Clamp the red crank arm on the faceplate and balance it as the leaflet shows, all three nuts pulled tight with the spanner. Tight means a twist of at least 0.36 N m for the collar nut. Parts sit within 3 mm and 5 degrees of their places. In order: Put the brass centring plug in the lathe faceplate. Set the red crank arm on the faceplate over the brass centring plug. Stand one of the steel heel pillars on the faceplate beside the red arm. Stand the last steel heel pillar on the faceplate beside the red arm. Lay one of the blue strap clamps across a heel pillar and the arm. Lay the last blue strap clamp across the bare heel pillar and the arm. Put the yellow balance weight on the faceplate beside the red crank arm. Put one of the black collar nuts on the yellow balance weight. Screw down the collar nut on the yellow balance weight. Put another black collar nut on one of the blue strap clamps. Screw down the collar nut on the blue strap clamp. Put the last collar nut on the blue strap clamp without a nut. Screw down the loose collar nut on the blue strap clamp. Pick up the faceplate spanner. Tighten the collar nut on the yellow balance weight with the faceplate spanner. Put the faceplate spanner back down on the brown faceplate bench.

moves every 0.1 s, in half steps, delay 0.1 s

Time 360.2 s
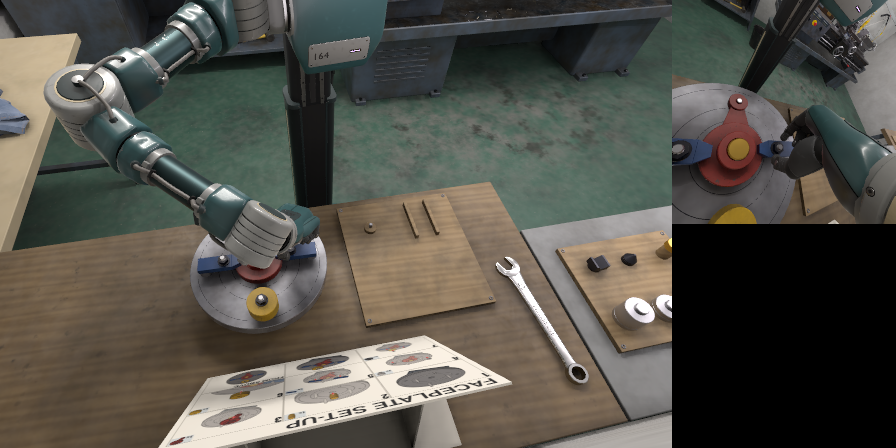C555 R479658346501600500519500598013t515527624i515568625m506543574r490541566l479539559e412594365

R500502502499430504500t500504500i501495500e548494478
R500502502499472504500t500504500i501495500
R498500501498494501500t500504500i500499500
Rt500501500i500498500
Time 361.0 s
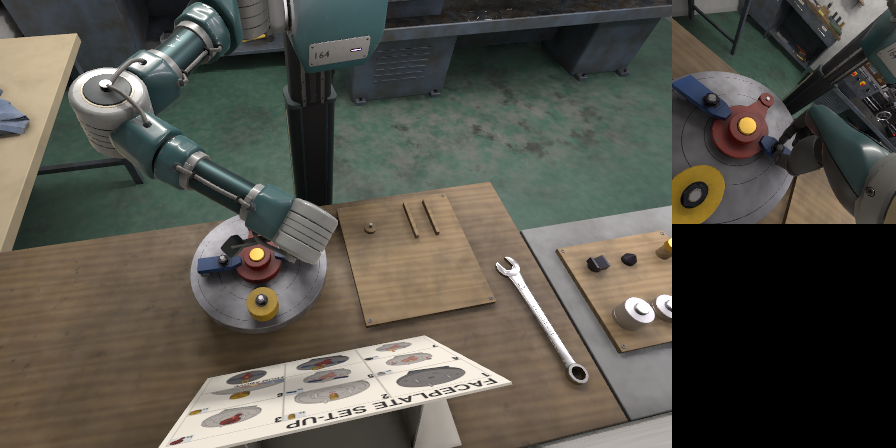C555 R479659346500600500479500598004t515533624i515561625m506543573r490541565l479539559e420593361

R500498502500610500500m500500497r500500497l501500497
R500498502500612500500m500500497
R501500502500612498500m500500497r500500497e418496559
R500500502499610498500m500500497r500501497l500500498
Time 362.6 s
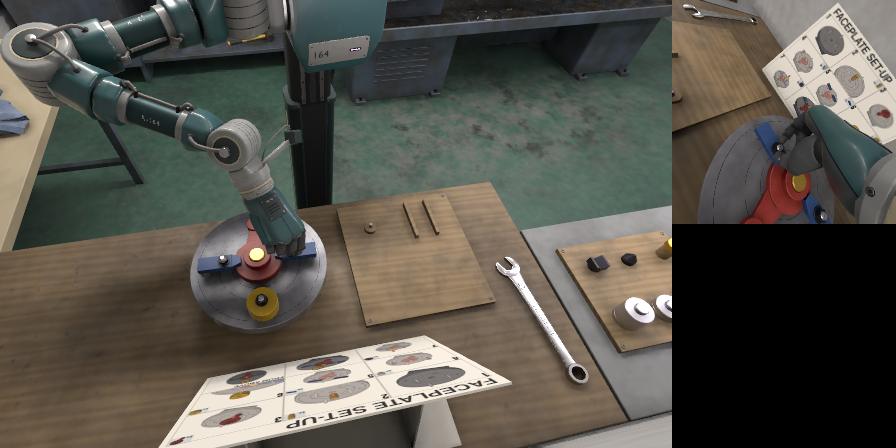C555 R478658346500600500559500419004t512533624i516561625m507545563r490542556l478541551e385593388

R505502503500604500500t507511497i501490497
R507500504500608502500
R505502503501610502500t508509498i501493498e598516422
R503506503501612502500t502504499i501496499m500500501r500500501l501499501e596510432
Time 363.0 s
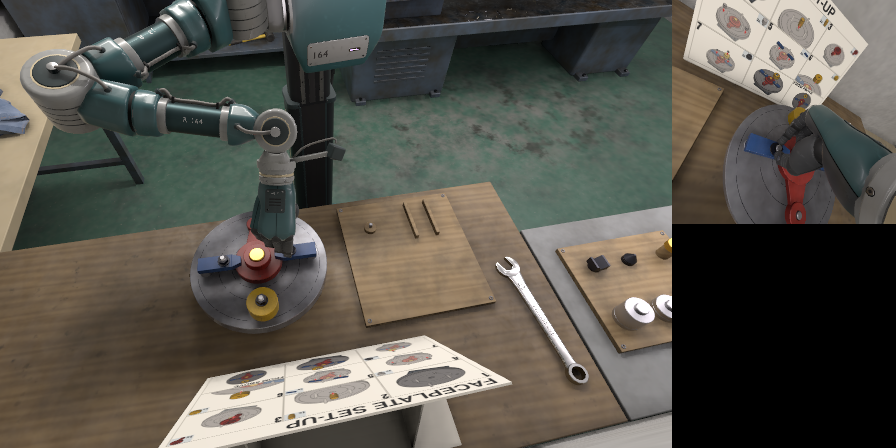C555 R478658346501600499486500401001t514535624i516558624m507545563r490543556l478542551e399596374

R501508504503612503500t500503499i500497499m500500502r500499502l501499502e596486442
R501508504503606503500t501504499i500496499e589460453
R501508506503570505500t502505499i500495499e556466472
Ri501494498m500500499r500501499l500501499e525488489
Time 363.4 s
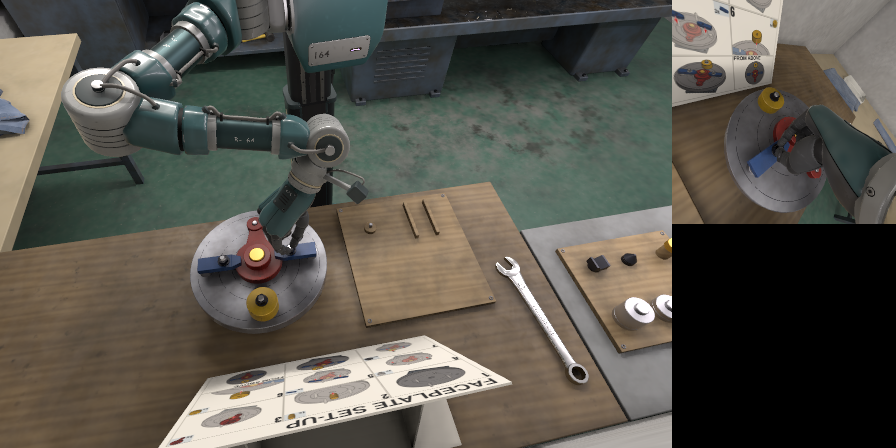C555 R479658346501600499419500442000t513539622i517555624m507544565r490542557l479541552e419593361

R498508510
R498508510502500500500
hold
Rt500502499i500497499
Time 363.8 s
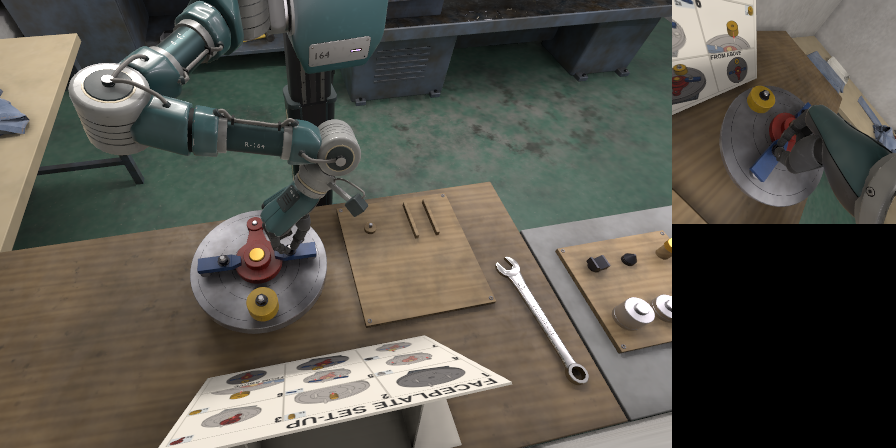C555 R479657346501600498412500452000t515539623i517555624m507544564r490543557l478542551e422590360

Rt500501500i500499500
R500508508504500501500t500501500
Rt500499500i500501500
Ri500501500
Rt500498500i500502500
Rt499497500i499503500
Rt499493501i499507501m500500501r500500501l500500501
Rt498488502i498512502m500500502r500500503l500498504
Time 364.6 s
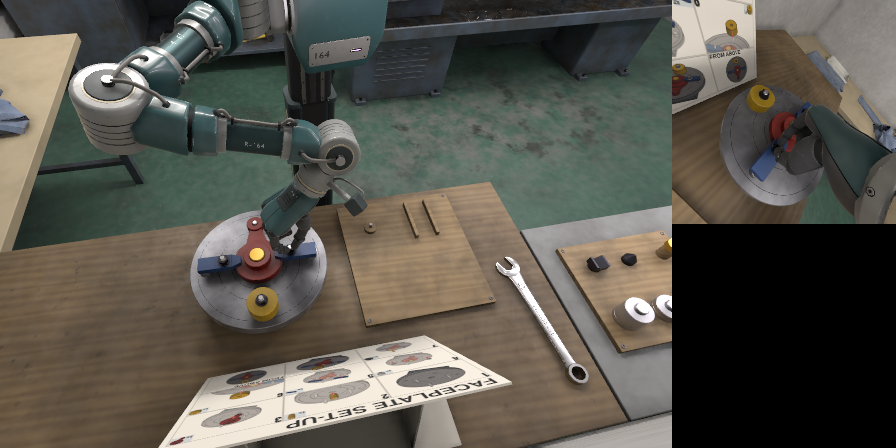C555 R478658346501600498412500452000t516538622i517557624m507544564r490543557l478542551e422591360

Rt498485502i498512501m500499507r500498505l500499503
Rt498483503i499505501m500500505r500499504l501498504
Rt499492501m500500503r500497504l500500503
Rt500501500m500500502r500498504l500500502
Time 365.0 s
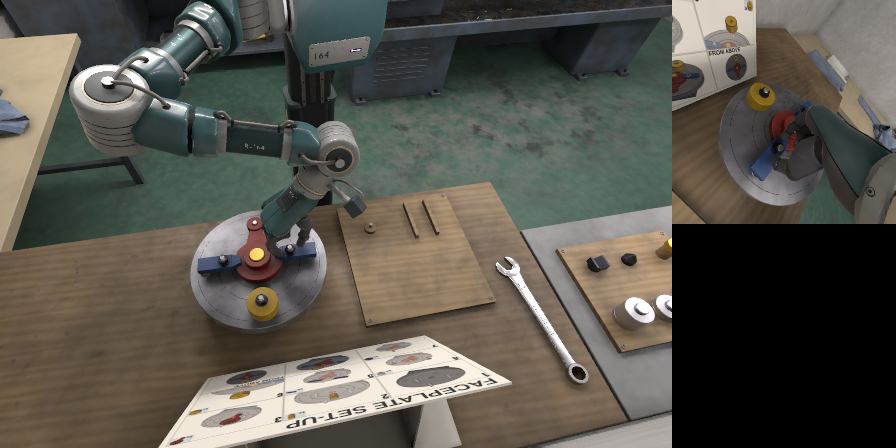C555 R478659346500600499412500452019t514522625i515569626m507544569r490541562l478540556e422591360

R501498502r500499503l500500502
Rm500500502
R501498502m500500502r500501501
R501488502t500501500m500500502l501500501
R501476502m499500502e508452500
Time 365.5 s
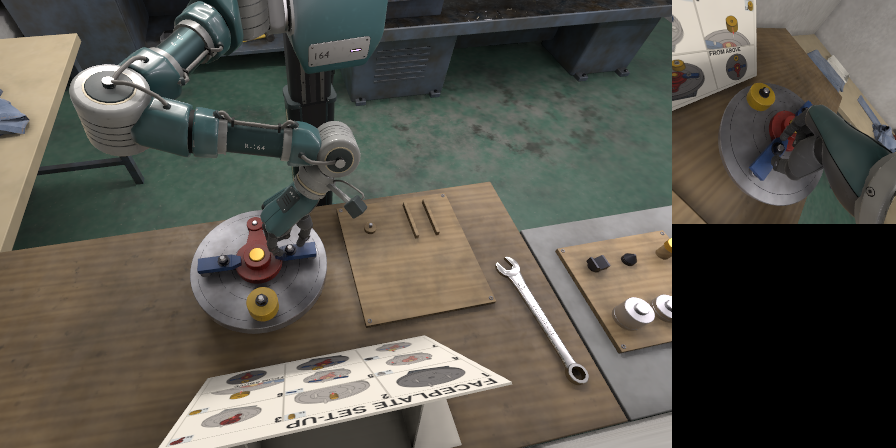C555 R478658346500600500412500452015t515525624i515568626m507543572r490540565l478540558e422591360

R501464502m499500502e506432501
R501454502l500499501e505440505
R501460504m500500501e501456506
R501468504e499468506
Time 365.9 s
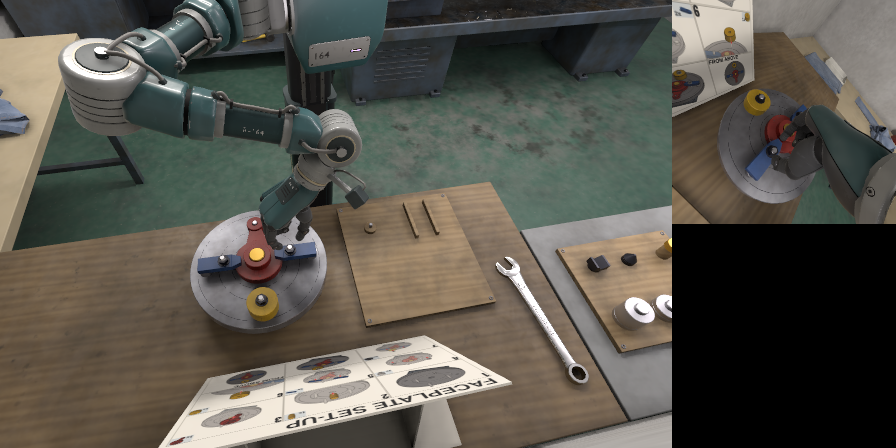C555 R478650346500600499412500452015t515526624i515568626m506543574r490540566l479539560e423578361

R500482502e501482504
hold
hold
hold
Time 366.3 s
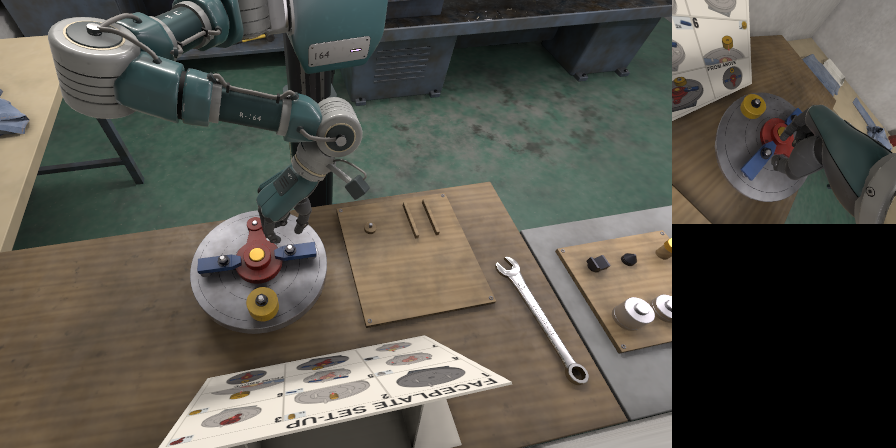C555 R478647346500600500412500452015t515526624i515568626m506543574r490540566l478539560e423575361

B501503500
B505512500
B510526500
B515540501
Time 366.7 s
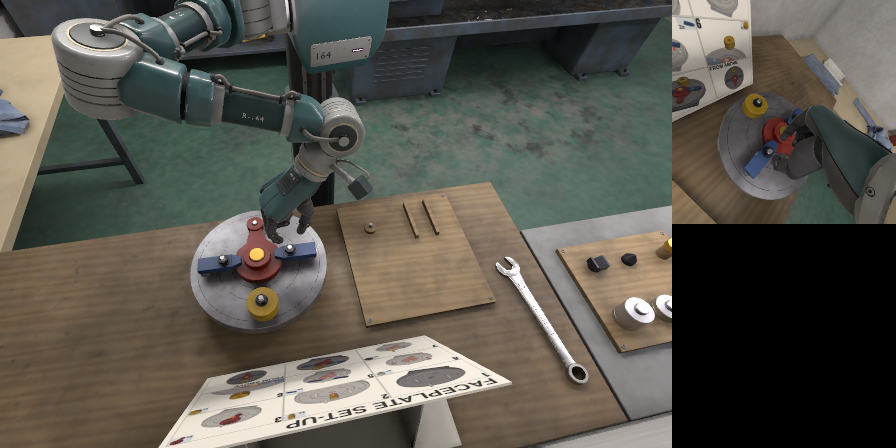C555 R482647346501600500412500452015t515526624i515568626m506543574r490540566l478539560e429575361

B519549501
B521553501
B520552500
B517547500
